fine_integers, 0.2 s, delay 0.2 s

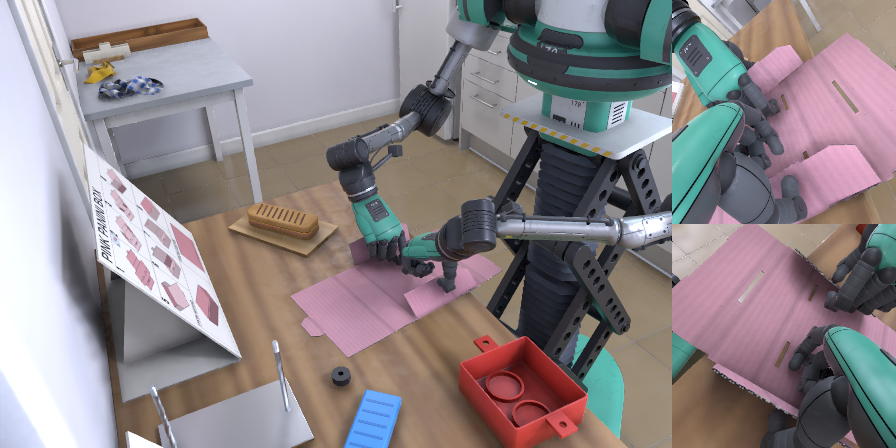R 413 -93 3, -8 -20 -98, -2 98 -20, 27, tips 16 18 106, 16 77 108, 6 43 74, -10 40 67, -21 39 60. L 415 47 21, 0 -6 -100, 0 100 -6, 13, tips 19 -26 106, 17 -66 108, 6 -44 74, -10 -40 66, -21 -39 60. Base. Camera 960 658 690, -42 -72 -55, -83 55 -8
41334,-9331,338,112,-30450,3030,2675,1638,1820,10631,1604,7652,10763,630,4337,7443,-991,4018,6655,-2096,3898,5958,41529,4698,2090,-80,31354,-1007,1340,1898,-2619,10627,1736,-6562,10790,616,-4357,7392,-1000,-4013,6617,-2098,-3907,5974,0,0,0

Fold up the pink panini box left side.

41332,-9317,-323,130,-30379,3207,3169,1661,1810,10676,1342,8682,11083,603,4349,7488,-999,4015,6663,-2120,3899,5892,41456,4518,1632,-13,31415,-1072,1355,1637,-2530,10801,1671,-6762,10785,637,-4366,7430,-1039,-4020,6637,-2059,-3911,5981,-11,11,-10
